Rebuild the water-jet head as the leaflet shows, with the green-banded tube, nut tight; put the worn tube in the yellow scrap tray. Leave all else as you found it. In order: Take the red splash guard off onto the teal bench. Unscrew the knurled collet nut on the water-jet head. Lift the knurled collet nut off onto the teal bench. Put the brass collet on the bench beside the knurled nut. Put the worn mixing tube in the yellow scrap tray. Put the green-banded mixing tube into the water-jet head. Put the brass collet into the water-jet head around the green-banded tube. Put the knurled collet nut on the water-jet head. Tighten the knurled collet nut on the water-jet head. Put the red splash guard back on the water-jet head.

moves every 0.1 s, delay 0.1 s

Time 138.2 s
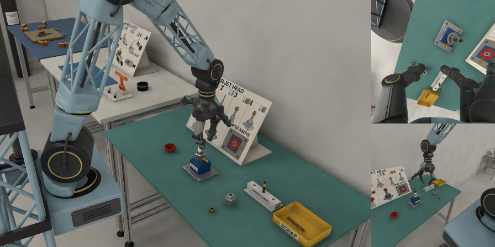C530 R523685540501600502550498587036t500469676i530625657m500529678r470625657e460535483

R505505465499481501500
R505505465499481501500
R504505464499481500500
R505505464499481500500e499500484
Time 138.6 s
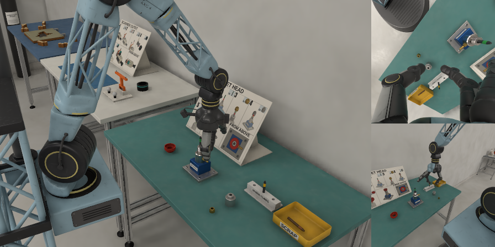C530 R525687523500600501521499598036t500469676i530625657m500529678r470625657e459534476

R505506464499481500500
R505512467499482500500
R504519473499482500500
R502527481499481500500
